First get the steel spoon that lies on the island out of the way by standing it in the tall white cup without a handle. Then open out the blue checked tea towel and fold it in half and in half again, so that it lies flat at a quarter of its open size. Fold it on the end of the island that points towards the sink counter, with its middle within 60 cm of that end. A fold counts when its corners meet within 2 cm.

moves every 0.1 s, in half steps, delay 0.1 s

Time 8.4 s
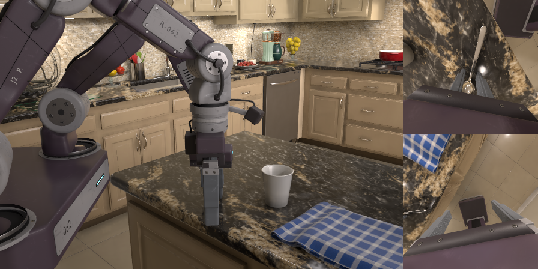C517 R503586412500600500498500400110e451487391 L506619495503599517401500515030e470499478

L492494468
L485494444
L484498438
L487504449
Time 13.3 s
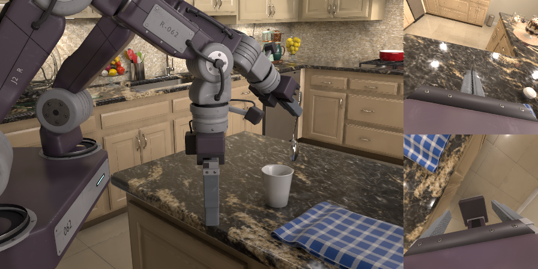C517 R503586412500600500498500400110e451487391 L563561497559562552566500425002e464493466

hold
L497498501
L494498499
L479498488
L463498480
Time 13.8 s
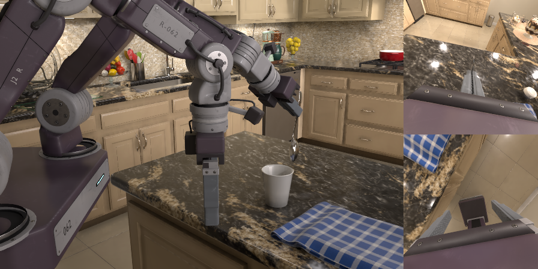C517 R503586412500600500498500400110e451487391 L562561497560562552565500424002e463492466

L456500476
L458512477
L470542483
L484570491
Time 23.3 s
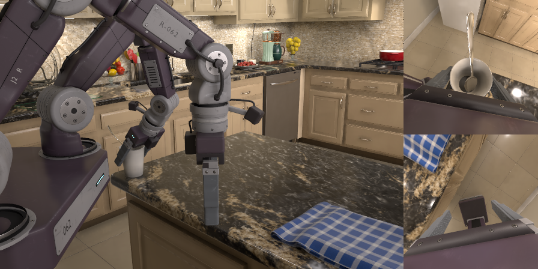C517 R503586412500600500498500400110e452487391 L439608544450577540563500578107e456496503

L499494497
L506484490
L517468482
L530448471
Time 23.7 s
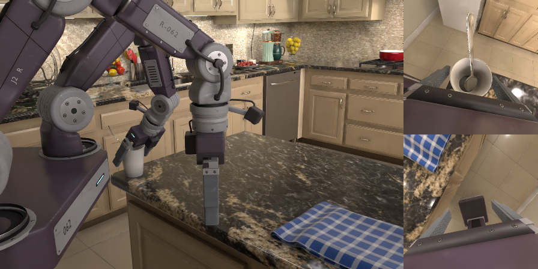C517 R503586412500600500498500400110e452487391 L440606543450577540563501578110e456494500

L542434462
L558438454496500495500
L573450447491502488500
L594464433485502482500
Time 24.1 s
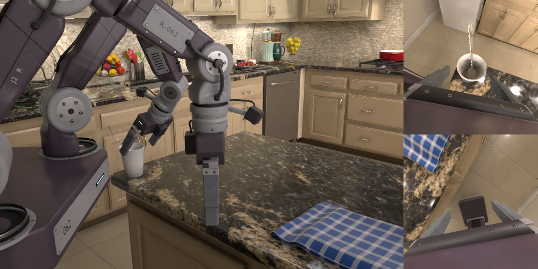C517 R503586412500600500498500400110e452487391 L451594535452579539563500577110e452487489

L614476419479502479500
L629488407476502477500
L640496400473504474500
L650504396473504471500
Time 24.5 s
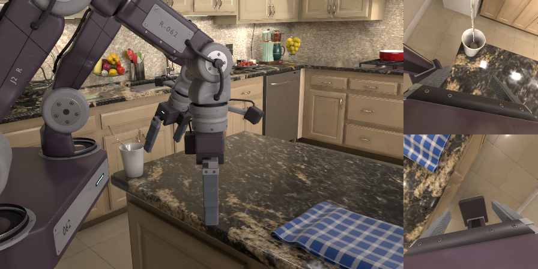C517 R503586412500600500498500400110e452487391 L476590518466590528565501576110e455487482

L654508391473504471500
L656512388471504470500
L659514387472504468500
L658518389472504468500
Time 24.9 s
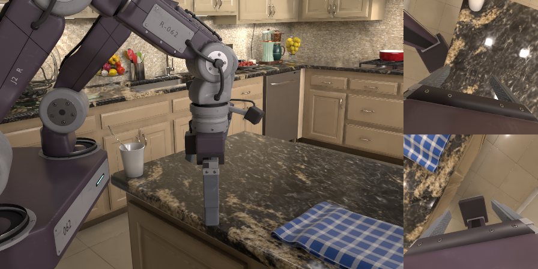C517 R503586412500600500498500400110e451487391 L509592495485598511568502573110e466494477

L656522388472504468500
L654528391472504468500
L647530396474504469500
L634534407474504472500
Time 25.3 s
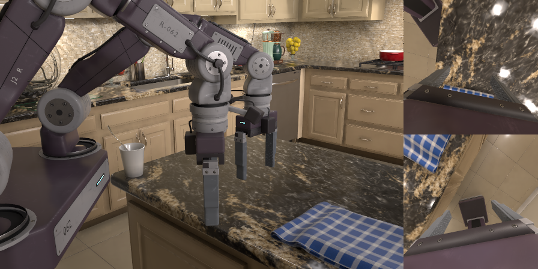C517 R503586412500600500498500400110e451487391 L541597472505600493570502571110e479510473

L616536418478502474500
L587534438484502480500
L557528459488500484500
L530518480
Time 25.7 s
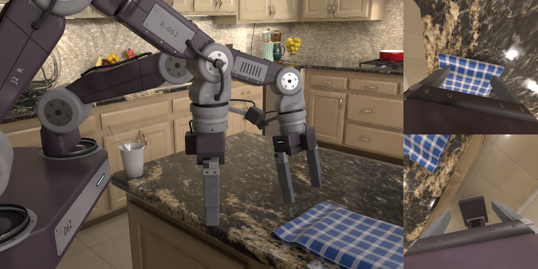C517 R503586412500600500498500400110e451487391 L563604457518596480572501569110e487529470

hold
L502500501499500497500
hold
hold
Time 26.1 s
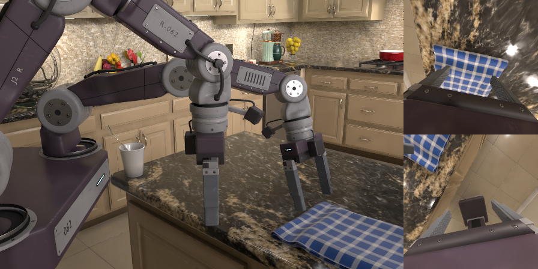C517 R503586412500600500498500400110e451487391 L566606456521595478572500569110e488531470

hold
hold
L492528498
L489556496
L491558495
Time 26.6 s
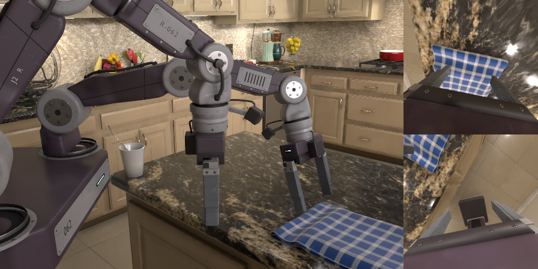C517 R503586412500600500498500400110e451487391 L565610456521595478572500569110e488532470

L495542497
L496528500
L496516500
L490506506
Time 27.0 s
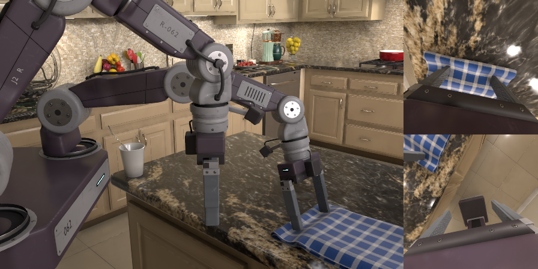C517 R503586412500600500498500400110e451487391 L564619455521595478572500569110e489535470

L482502513
L467502527
L452502542
L436502554
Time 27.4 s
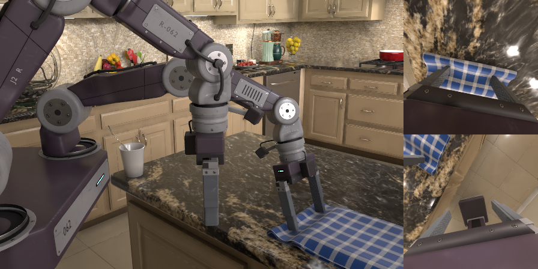C517 R503586412500600500498500400110e451487391 L560619459522595478572500570110e486526473

L427502562
L418502569
L414502573
L413502575
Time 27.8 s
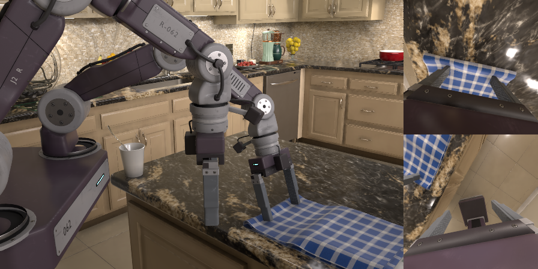C517 R503586412500600500498500400110e451487391 L545619472522595478572500570110e480513481

L414502573
L412502572
L414502573
L417502571
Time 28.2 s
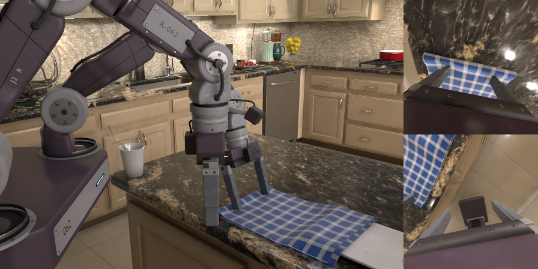C517 R503586412500600500498500400110e452487391 L527619488522595477572500570110e472505491

L423502565
L433502554
L446502543
L464502528
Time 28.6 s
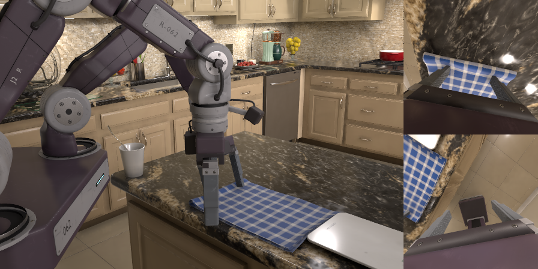C517 R503586412500600500498500400110e452487391 L513619501522595478572500570110e466502498

L479498513
L489486503
R501502503501498498460 L498468499502504501490
R518512521504486493460 L514446492507518499490
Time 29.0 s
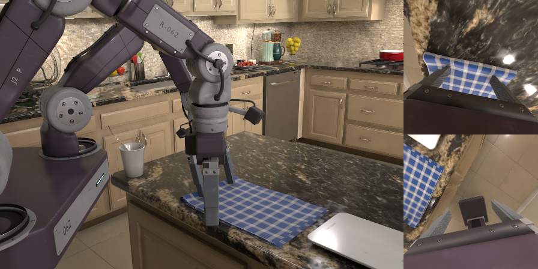C517 R504586412500600500498500400110e452487391 L509617504521595478572500569110e463499498

R537526544504472489460 L533432482516536500460
R550532555506466485486 L562438466525560500460
R553534557507464483500 L591452455532580500461
R553534557507464483500 L610470447537590500500
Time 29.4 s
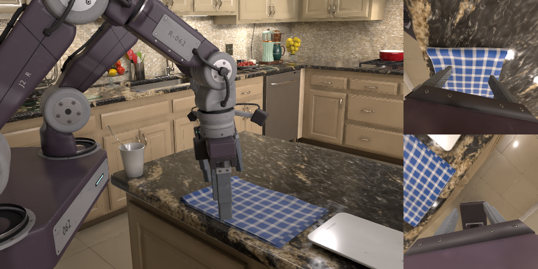C517 R511591421507600504518502402060e457492396 L519605499515598485591492541074e466497488

R550532558507466483500 L619484443538592498500
R550532558507466483500 L623498440538592498500
R549530557507464483500 L623510440536590497500
R547530556507466483500 L610518447531580497500
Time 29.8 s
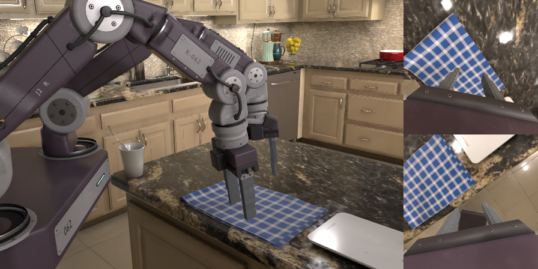C517 R523599434516598511543503410060e464500402 L545602487511599504596491472061e481513476

R547528556507466483500 L596520455527570497500
R546528558507466483500 L570518468521552496500
R546530558509466484500 L545518477514536496500
R530520540507476488500 L523512488508520498500
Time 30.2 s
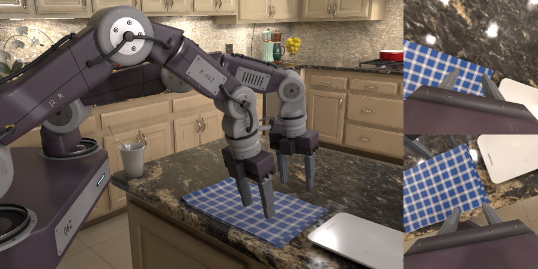C517 R533605446522595520564501423060e469509406 L563606479516597516573499432061e489534468

R512506516
R501498503
hold
hold
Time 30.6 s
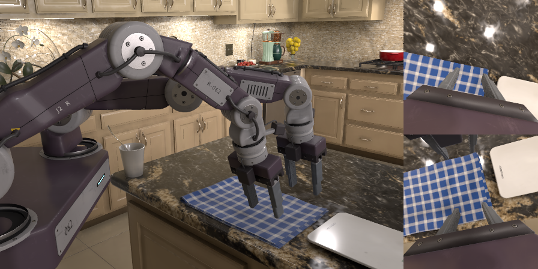C517 R536607450525594524569500428060e470511407 L565607478518597518569501428061e489539468

hold
R499498497
hold
hold
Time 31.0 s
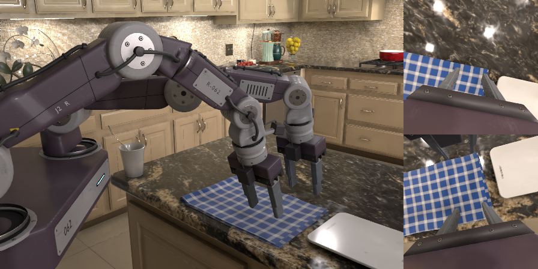C517 R536607450525594524569500428060e470511407 L566607478518597518569500428061e489539468

R504526489506500494500 L506526490507500492500
R510552478510500490500 L513554480512500486500
R511554476509500491500 L512552479511500488500
R506536485506500494500 L507536488507500492500
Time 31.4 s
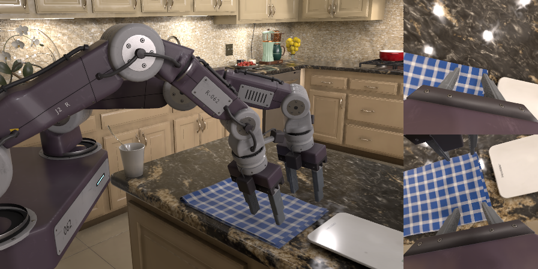C517 R537614447528592528569500428060e473514405 L567615476523595523570500428061e489538464

R499524493 L502522497
R497516498501500498488 L497514501501500498487
R496508500 L496510500
R498508499499500502490 L497510501500500500490
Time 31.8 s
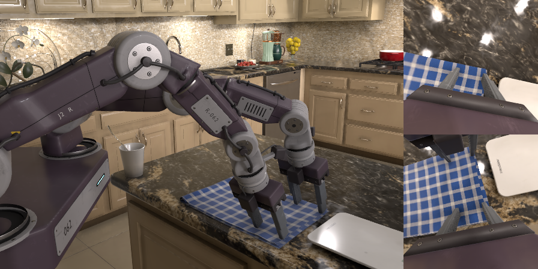C517 R538618446531590530570500428049e474515405 L568618475526594524570500428061e489540464

R498508499499500502490 L497508501499500502490
R498508499499500502490 L496508503501500503490
R498508499499500502490 L496508503502500501490
R497508501501500503490 L497510501502500501490
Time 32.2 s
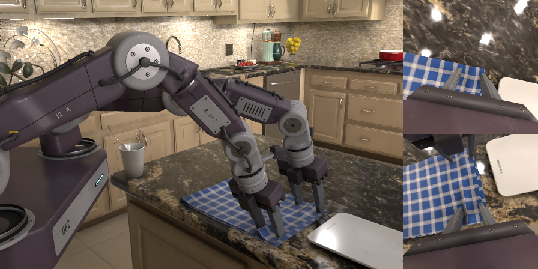C517 R538618446531590529570499428039e474515405 L568619475526594524570499428041e489540464

R496508500501500503490 L496508503501500503490
R496506500499500502490 L495508502501500503490
R496508500499500502490 L494508503501500503490
R495508502499500502490 L494508503501500503490
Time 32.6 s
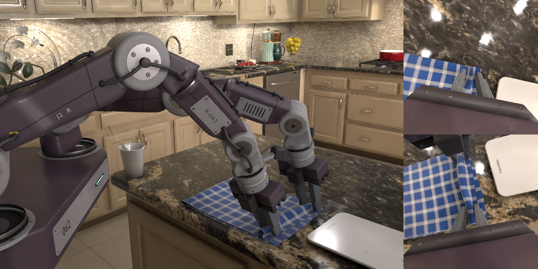C517 R538618446531590529570499428021e474515405 L569619474526593524569499428022e489540464

R496508500501500503490 L495508504501500503490
R496506500501500503493 L495508504502500501491
R496508500499500502493 L495508504502500501493
R495508502499500502494 L495510504501500503494
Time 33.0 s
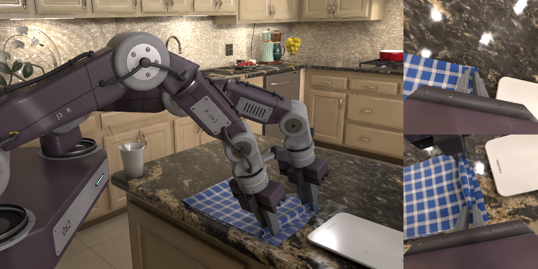C517 R538618446531590530569500428012e474515405 L569618474526593524569499428009e489540464

R495508502499500502494
R496508500499500502494
R496508500
hold
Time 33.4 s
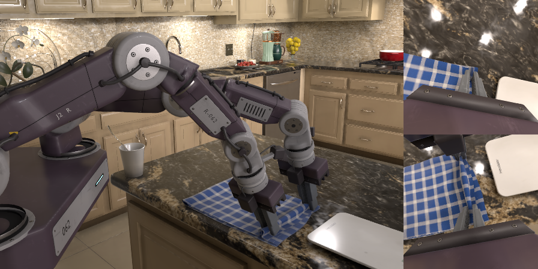C517 R538618446532590530569499428012e474515405 L569618474526594524569499428009e489541464

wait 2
R496502500 L495504504
R496492500 L494494506
R496480500 L494482506
R495464502 L494468506
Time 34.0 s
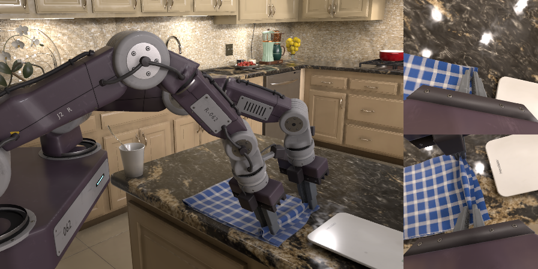C517 R538617446531590529569500428012e473514405 L568617475525594524569500428006e489538464

R492452502 L494454503
R490450501 L492448502
R493468501 L492464502
hold
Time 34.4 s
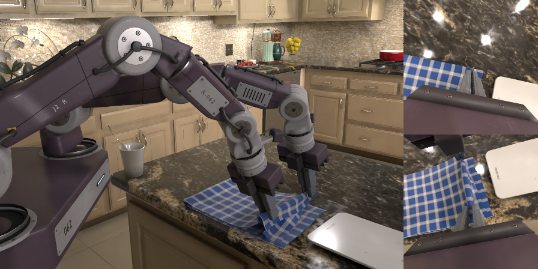C517 R537608447531591529569500428012e470508404 L567608476525594524569500428005e488532464

hold
hold
hold
hold
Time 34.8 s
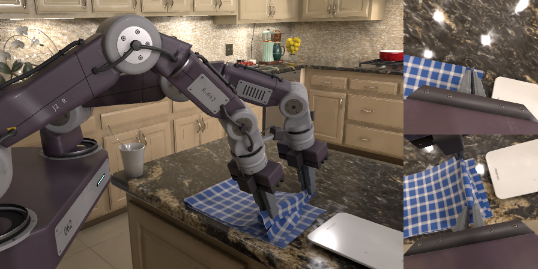C517 R537608447531591529569500428012e470509404 L568608476525594524569500428005e488532464

hold
R500528496 L499514497
R504554493 L502530497
R504554493 L502536497
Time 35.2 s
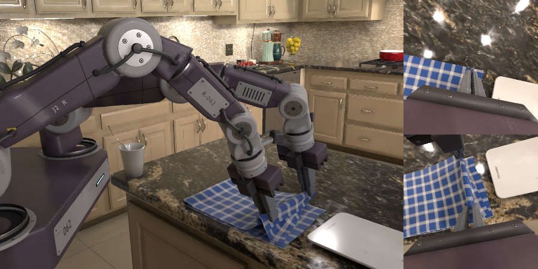C517 R538614447530591529570500428012e472512404 L568611476525594524569500428005e489535464

R500534496500500500512 L499528497
R497518498 L497514498
R494508499500500500534
hold
